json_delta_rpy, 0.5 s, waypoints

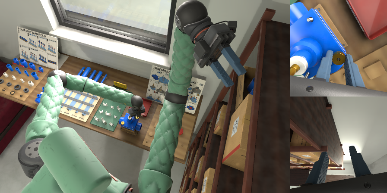R 423 -305 1091, -63 -76 -13, 4 -20 98, 40. L 662 107 113, 0 0 -100, 75 -66 0, 23. Base. Camera 46 -250 1482, 49 23 -84, 44 -90 1

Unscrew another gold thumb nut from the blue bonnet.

{"right": {"position": {"x": 0.0, "y": -0.1, "z": 0.0}}, "left": {"position": {"x": -0.2, "y": 0.1, "z": 0.6}, "rotation": {"roll": -0.1, "pitch": -0.3, "yaw": 66.3}, "grip": 0.14}}
